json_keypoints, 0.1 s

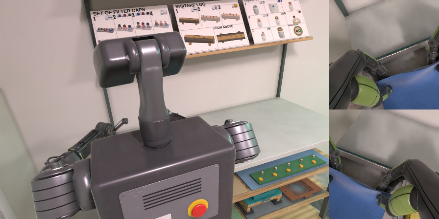R 616 -76 54, -18 39 -90, 98 -2 -21, 0, tips 16 41 123, 24 56 125, 6 55 125, -10 43 56, -22 42 51. L 619 37 52, -19 -38 -90, -98 2 20, 0, tips 16 -40 123, 24 -56 125, 6 -55 124, -10 -43 56, -22 -42 51. Base. Camera -353 82 699, 88 -25 -41, -31 -95 -9
{"right": {"points": [638.2, -123.0, 162.1, 606.7, -75.6, 56.0, 626.2, -76.1, 51.9], "thumb": [16.1, 40.6, 122.9], "index": [23.8, 55.9, 124.9], "middle": [6.3, 54.8, 124.5], "ring": [-10.3, 43.2, 56.0], "little": [-21.9, 41.7, 50.7]}, "left": {"points": [642.2, 82.5, 160.2, 609.0, 36.8, 53.8, 628.9, 36.4, 49.7], "thumb": [16.0, -39.8, 123.1], "index": [23.7, -55.5, 124.8], "middle": [5.6, -54.8, 124.1], "ring": [-9.9, -42.9, 55.8], "little": [-21.7, -41.7, 51.0]}, "base": [0.0, 0.0, 0.000]}

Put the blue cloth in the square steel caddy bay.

{"right": {"points": [641.2, -123.4, 156.9, 609.8, -76.0, 50.7, 629.4, -76.4, 46.6], "thumb": [17.1, 53.5, 117.9], "index": [22.2, 48.2, 122.0], "middle": [5.4, 49.3, 121.0], "ring": [-10.7, 42.8, 55.6], "little": [-21.1, 40.9, 51.4]}, "left": {"points": [644.8, 82.0, 156.3, 611.8, 36.1, 50.0, 631.4, 35.7, 45.9], "thumb": [16.8, -52.5, 118.2], "index": [22.2, -48.0, 122.0], "middle": [5.4, -49.8, 121.7], "ring": [-10.1, -42.4, 56.2], "little": [-21.1, -40.8, 51.6]}}
